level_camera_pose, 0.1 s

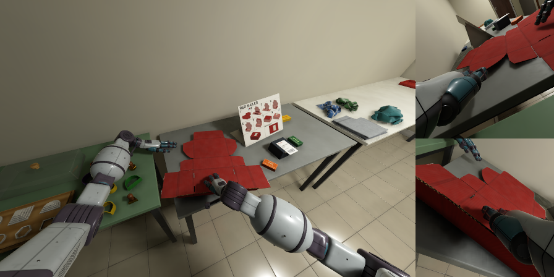R 54 723 334, 1 100 -6, -20 6 98, 35, tips 72 128 92, 38 177 120, 6 190 126. L -334 735 638, 15 99 8, -87 17 -46, 36, tips 72 -128 92, 38 -178 119, 6 -190 126. Base. Head 0 42. Camera 1515, 0 67 74, 100 0 0
R513681333501600494480506598035t500500500i500500500m500500500 L417684410515599508413517454036t500500500i500500500m500500500 B500500500 E500500

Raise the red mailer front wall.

R513683333501600495480505598035t500501500i500501500 L416685409515599508413517454035t500499500i500501501
